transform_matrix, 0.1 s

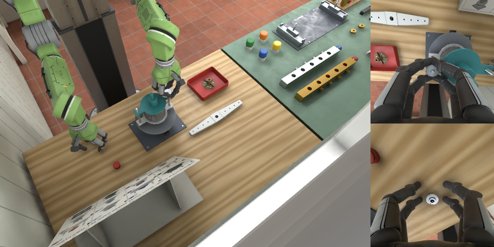R 449 -251 15, 0 0 -100, -64 -76 0, 43, tips 19 -29 147, 18 29 146, -18 30 146, -18 -29 146. L 514 61 173, 0 0 -100, 4 -100 0, 0, tips 20 3 145, 18 -6 145, -18 -4 145, -18 6 145. Base. Camera 1019 -218 901, -43 30 -85, 58 82 0
right matrix: 0.764 -0.645 0.002 0.449 -0.645 -0.764 0.000 -0.251 0.001 -0.001 -1.000 0.015; gripper: 0.043; thumb: 0.019 -0.029 0.147; index: 0.018 0.029 0.146; middle: -0.018 0.030 0.146; ring: -0.018 -0.029 0.146
left matrix: 0.999 0.039 0.002 0.514 0.039 -0.999 -0.003 0.061 0.001 0.003 -1.000 0.173; gripper: 0.000; thumb: 0.020 0.003 0.145; index: 0.018 -0.006 0.145; middle: -0.018 -0.004 0.145; ring: -0.018 0.006 0.145
base: 0.000 0.000 0.000

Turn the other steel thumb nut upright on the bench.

right matrix: 0.764 -0.645 0.002 0.449 -0.645 -0.764 0.000 -0.252 0.001 -0.001 -1.000 0.015; thumb: 0.018 -0.030 0.146; index: 0.018 0.030 0.147; middle: -0.018 0.030 0.147
left matrix: 0.899 -0.438 -0.001 0.514 -0.438 -0.899 -0.002 0.062 0.000 0.002 -1.000 0.174; thumb: 0.018 -0.006 0.140; index: 0.018 0.009 0.137; middle: -0.018 0.010 0.137; ring: -0.018 -0.009 0.137
